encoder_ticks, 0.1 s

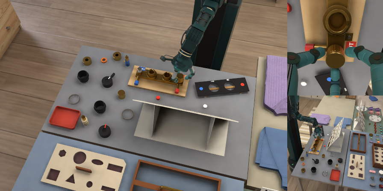R joints 1 -17 112 -12 -56 -161, 343 -24 72, 0 -1 -100, -96 29 0, 44, tips 0 -30 153, 26 15 152, -27 15 152. Torso joints 838. Base. Camera 1197 226 1321, -46 -25 -85, -43 90 -3
2058,1850,3324,1906,1407,217,44,0,-30,153,26,15,152,-27,15,152,838,0,0,2048

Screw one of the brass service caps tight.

2061,1851,3323,1912,1408,212,43,0,-27,153,25,14,152,-25,14,152,838,0,0,2048
